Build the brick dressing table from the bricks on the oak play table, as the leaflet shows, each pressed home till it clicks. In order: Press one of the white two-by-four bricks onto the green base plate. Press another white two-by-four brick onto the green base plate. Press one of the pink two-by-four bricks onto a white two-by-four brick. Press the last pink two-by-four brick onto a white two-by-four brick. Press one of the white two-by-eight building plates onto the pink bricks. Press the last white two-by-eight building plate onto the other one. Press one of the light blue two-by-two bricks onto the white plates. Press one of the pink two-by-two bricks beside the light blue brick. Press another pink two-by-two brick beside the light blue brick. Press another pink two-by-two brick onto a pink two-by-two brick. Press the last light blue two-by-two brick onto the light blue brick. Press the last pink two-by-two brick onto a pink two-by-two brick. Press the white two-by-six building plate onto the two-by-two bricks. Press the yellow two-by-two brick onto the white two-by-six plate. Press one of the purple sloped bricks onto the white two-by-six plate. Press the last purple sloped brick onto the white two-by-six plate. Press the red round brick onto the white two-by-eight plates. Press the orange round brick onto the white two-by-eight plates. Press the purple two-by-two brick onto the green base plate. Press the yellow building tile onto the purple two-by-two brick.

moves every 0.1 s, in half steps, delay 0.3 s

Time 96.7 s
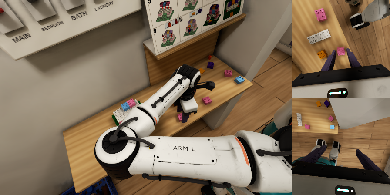C555 R627595363500600500592500539128e697551375 L518658328500600500522500402046e474577269

hold
L500500500500500500460
L500500500500500500460
L500500500500500500460
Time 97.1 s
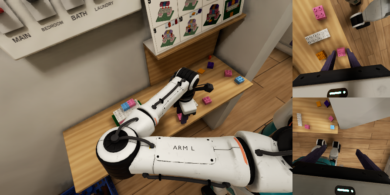C555 R627595363500600501592500540128e697551375 L517660328500600500522500402046e474578269

L500500500500500500460
L500500500500500500490
L500500500500500500490
L500500500500500500490
hold
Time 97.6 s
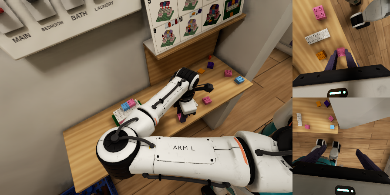C555 R627595363500600500592500540128e697551375 L517660328500600500522500402031e474578269

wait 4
L502484499
L498468501500498500500
L477454499500490500500
L451448496502482499500
L422456496502480499500
L398466501500482500500
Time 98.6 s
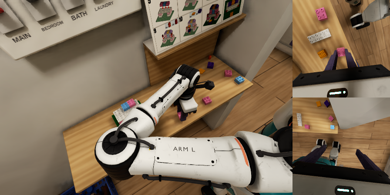C555 R627595363500600500592500540128e697551375 L515654328500600500525500403031e474576266

L388470509500484500500
L385472514501486502500
L387474513501488502500e502490491
L388478511499488502500e501488502
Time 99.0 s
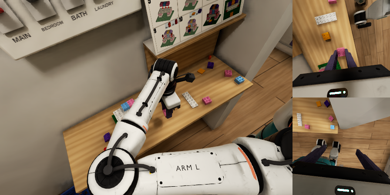C555 R627595363500600500592500540128e697551375 L495645328501600501538501408031e474574255

L388484511499490502500
L391488512499492502500
L391488514499492502500
L396492517499492502500
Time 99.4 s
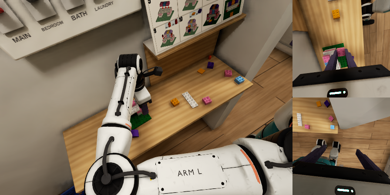C555 R627595363500600500592500540128e697550375 L470640330501600501546500411031e474572255

L421502515
L449510511499498502500
L475510507
hold
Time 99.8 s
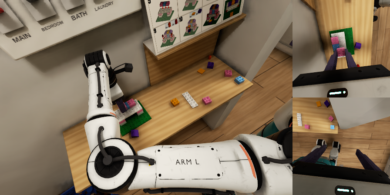C555 R627595363500600501592500540128e697550375 L448639333502600500551499414031e473572263

L500502500501500502500
hold
hold
hold
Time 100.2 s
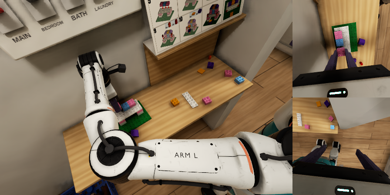C555 R627595363500600501592500540128e697550375 L445640334501600500551500414031e474573265

hold
L501510502
L499522504500498500500
L499528504
L499524502
L501516502
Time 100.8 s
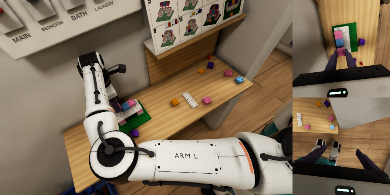C555 R627595363500600500592500540128e697550375 L445642334501600500551500414031e474573265

L501508502502500499500
L501504502
L501504502
hold
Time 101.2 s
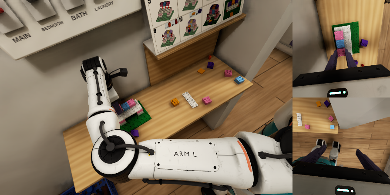C555 R627595363500600500592500540128e697550375 L445646335501600500552500415031e474574266

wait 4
L504504499500502500500
L508504498
L505506496
hold
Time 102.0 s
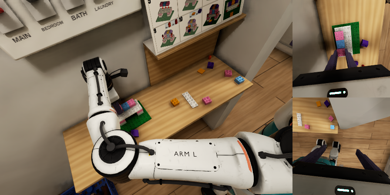C555 R627595363500600500592500540128e697550375 L445646335501600500552500415031e474574266

hold
hold
hold
hold
hold
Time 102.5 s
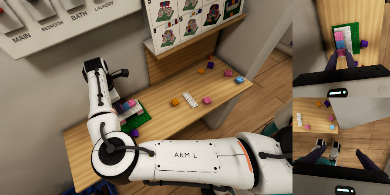C555 R627595363500600500592500540128e697550375 L446646335500600501551500414031e473574265

L501506496498500499500
L503504495
hold
L501500498
hold
L500502500
hold
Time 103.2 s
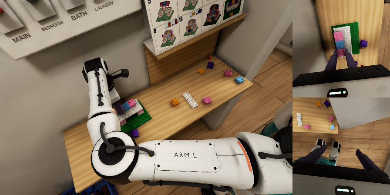C555 R627595363500600500592500540128e697550375 L446647334501600500551499414031e474575265

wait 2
L501510502
L501518502
L501524502
L501526502
L501528502
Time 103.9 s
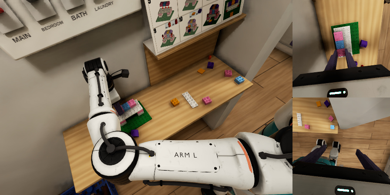C555 R627595363500600501592500540128e697550375 L446647334501600500551499414031e474575265

hold
hold
L499514502e498496501
L498504501499500498515
L500502500499500498512
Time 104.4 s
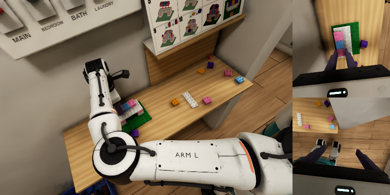C555 R628595363500600501592500540128e697550375 L446648334501600500552500414031e474575265

hold
hold
L500500500
hold
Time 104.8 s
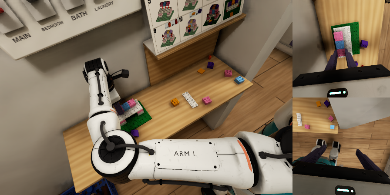C555 R627595363500600500592500539128e697550375 L446648335501600500551499414032e474574266

hold
hold
L500490500
L500480500
L498478501
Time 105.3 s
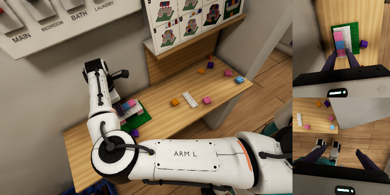C555 R627595363500600500592500540128e697550375 L446648334501600500551499414043e474574265

L504480501500498500503
L535480500504486499500
L571480501508470498500
L596488500509458495500
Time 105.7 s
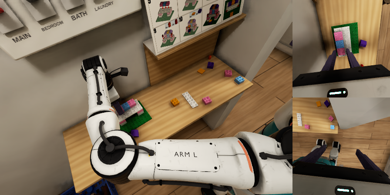C555 R627595363500600500592500540128e697550375 L446644335501600500552499414043e474573265

L607502501508454493500
L612512504508454493500
L617516508508454493500
L621518507508454491500e500500492
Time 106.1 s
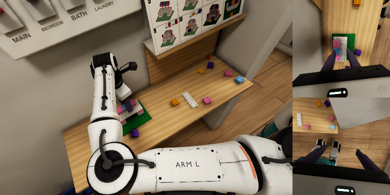C555 R627595363500600500592500540128e697550375 L463641335502600506571503430046e474573256

L621518507508454493500e497498505
L622516509507456494500e497500524
L624514515507458494500e495504545
L621514520507458494500e498504563
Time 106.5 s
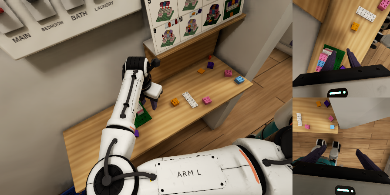C555 R627595363500600500592500540128e698550375 L489644336503599513591503459046e474574254

L617512521507458496500e501502581
L615508522507458496500
L618506523507458496500
L616510524507458496500
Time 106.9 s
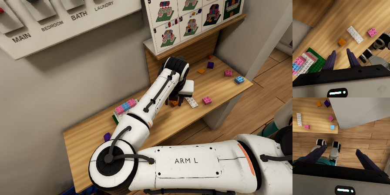C555 R627595363500600500592500540128e697550375 L515647340500598519599502490046e474574268

L608514526506462498500
L582518521506472498500e552514603
L552518512504482499500
L524512503502490499500
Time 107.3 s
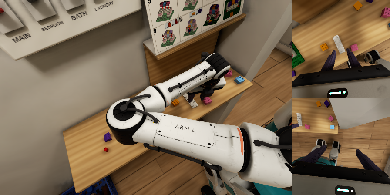C555 R627595363500600501592499540128e697550375 L541649345494597524598501521046e481578296

hold
hold
hold
hold
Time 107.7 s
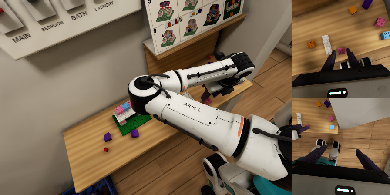C555 R627595363500600501592500540128e697550375 L551652348491596525594500533046e487579305

L501512502500502500500
L501522502
L499528502
L499528502
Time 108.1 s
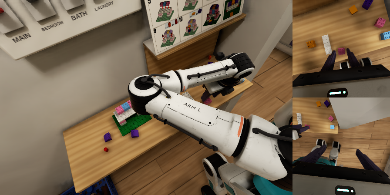C555 R627595363500600500592500540128e697550375 L551652348491596525594500533046e487580305

L500522500
L501512502
hold
hold
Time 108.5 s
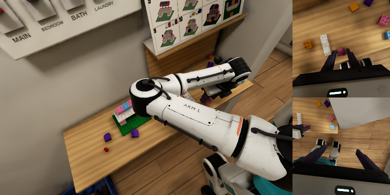C555 R627595363500600500592500540128e697550375 L551658348491597525595500532046e487583305

L498500501499500498460
L498500501499500498460
L500500500500500500460
L502500499500500500460
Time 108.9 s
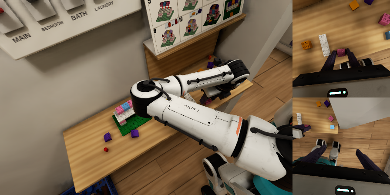C555 R627595363500600500592500540128e697550375 L551659348492597525595500532046e487583305

L500500500500500500490
L500500500500500500490
L500500500500500500490
hold
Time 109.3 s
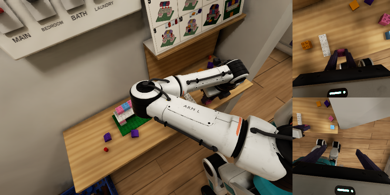C555 R627595363500600500592500540128e697550375 L551659348492597524595500532031e487583305

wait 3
L499484498
L495468497
L465460496500498500500
L429456494500496500500
L405458495500494500500
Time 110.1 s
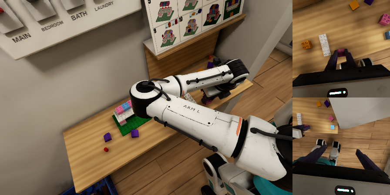C555 R627595363500600500592500540128e697550375 L551657348492597525595499532031e486582304

L392462495500492500500e459470399
L388466496500492500500e468476401
L386470495499492502500e481484408
L385472493499490502500e487488416
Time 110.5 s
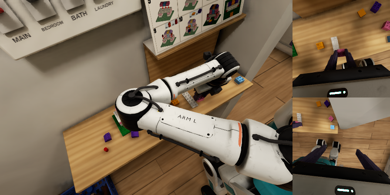C555 R627595363500600500592500540128e697550375 L534648347492597525593499536031e477575285

L384474491500490500500
L383476493500492500500
L384480495501492502500
L385482499499492502500
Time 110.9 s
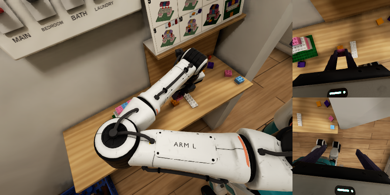C555 R627595363500600500592500540128e697550375 L509641346490597524591499542031e474573265

L383484500501492502500
L386492497501492502500
L394500494501492502500
L420510497501492502500
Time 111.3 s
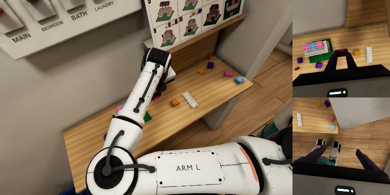C555 R627595363500600500592500540128e698550375 L483636345489597523588499547031e474573255

L450518500
L477512501
L494504500
hold
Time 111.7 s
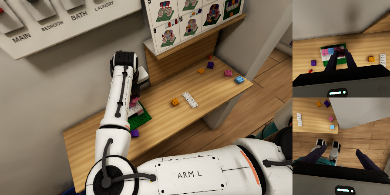C555 R627595363500600501592500540128e697550375 L462637344488597523586499552031e474574254

hold
hold
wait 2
L500504500500498500500
L498510501
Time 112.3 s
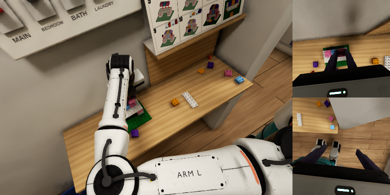C555 R627595363500600500592500540128e697550375 L461638344487596523586499552031e474574254

L498512501501500502500
L498510501
L498506499
hold
hold
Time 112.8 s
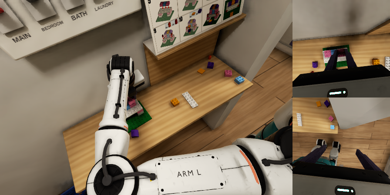C555 R627595363500600500592500540128e697550375 L460640344486596523585500552031e474574254

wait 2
L501502498
L501504498
L499506498
hold
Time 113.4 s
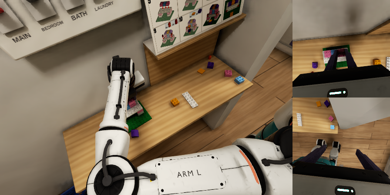C555 R627595363500600500592500540128e697550375 L460641344486596523585500552031e474575254

hold
L499506498
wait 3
L499512498
L501520498e498496501
L501526496
L501528496
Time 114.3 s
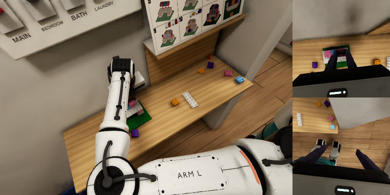C555 R627595363500600500592500540128e697550375 L460641344486596524585500552031e474575253

L501530496
hold
hold
hold
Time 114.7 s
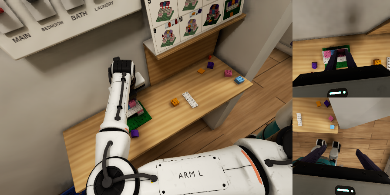C555 R628595363500600501592500540128e698550375 L460642344485596524585500552031e474574253

L501516496
L501506496495500497515
L501504496497500497512
hold
